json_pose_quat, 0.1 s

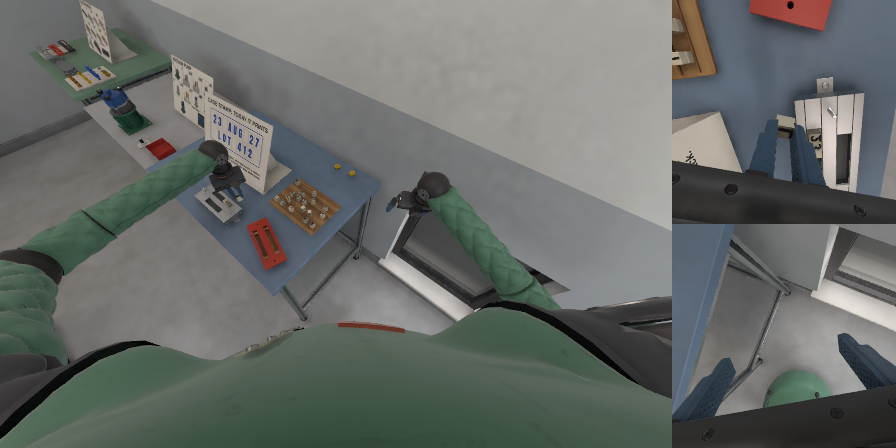R 583 -310 107, 28 8 -96, -18 -97 -14, 110. L 740 330 89, 0 0 -100, -40 91 0, 15. Base. Camera 130 -7 798, 52 -5 -85, -10 -99 0
{"right": {"position": [0.583, -0.310, 0.107], "rotation": [0.055, -0.984, 0.097, -0.135], "gripper": 0.110}, "left": {"position": [0.740, 0.330, 0.089], "rotation": [0.000, 0.206, -0.979, 0.000], "gripper": 0.015}, "base": [0.000, 0.000, 0.000]}

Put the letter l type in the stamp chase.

{"right": {"position": [0.583, -0.309, 0.107]}, "left": {"position": [0.732, 0.392, 0.086], "rotation": [0.001, 0.316, -0.949, 0.000], "gripper": 0.009}}
